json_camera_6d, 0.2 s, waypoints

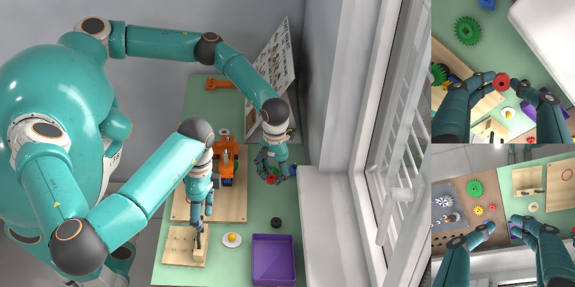R -32 163 1127, 3 76 65, 19 -64 75, 25, tips 0 -21 145, 12 21 146, -12 21 146. L 161 97 1444, 4 76 64, 65 47 -60, 22, tips 0 19 144, 12 -20 146, -12 -20 146. Base. Camera 1114, -3 -76 -65
{"right": {"position": [-0.032, 0.163, 1.127], "rotation": [-0.981, -0.102, 0.163, 0.190, -0.638, 0.747], "gripper": 0.025, "thumb": [0.000, -0.021, 0.145], "index": [0.012, 0.021, 0.146], "middle": [-0.012, 0.021, 0.146]}, "left": {"position": [0.161, 0.097, 1.444], "rotation": [0.758, -0.442, 0.480, 0.651, 0.471, -0.595], "gripper": 0.022, "thumb": [0.000, 0.019, 0.144], "index": [0.012, -0.020, 0.146], "middle": [-0.012, -0.020, 0.146]}, "base": [0.000, 0.000, 0.000]}

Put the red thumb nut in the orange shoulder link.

{"right": {"position": [-0.033, 0.163, 1.127], "rotation": [-0.981, -0.102, 0.163, 0.190, -0.637, 0.747], "gripper": 0.025, "thumb": [0.000, -0.021, 0.145], "index": [0.012, 0.021, 0.146], "middle": [-0.012, 0.021, 0.146]}, "left": {"position": [0.136, 0.063, 1.448], "rotation": [0.466, -0.586, 0.662, 0.884, 0.287, -0.368], "gripper": 0.007, "thumb": [0.000, -0.007, 0.131], "index": [0.012, 0.002, 0.137], "middle": [-0.012, 0.003, 0.137]}, "base": [0.000, 0.000, 0.000]}
